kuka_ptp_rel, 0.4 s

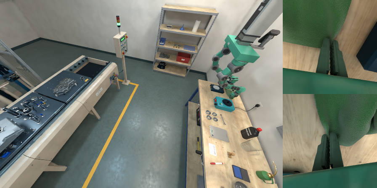R joints -17 -18 42 55 152 95 55, 397 -117 0, 0 0 -100, 92 40 1, 4. L joints -17 -21 35 68 158 94 80, 370 96 1, 1 -11 -99, -100 -4 -1, 5. Torso joints 552. Base. Camera -809 -1578 1299, -18 61 -78, 95 32 3

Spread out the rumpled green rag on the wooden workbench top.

R: PTP_REL {A1 -1.25, A2 -6.85, A3 6.14, A4 7.30, A5 -3.85, A6 8.65, A7 -1.30}
R: GRIP(0.0)
L: PTP_REL {A1 0.25, A2 -5.90, A3 5.40, A4 7.08, A5 -4.69, A6 9.02, A7 -3.76}
L: GRIP(0.0)
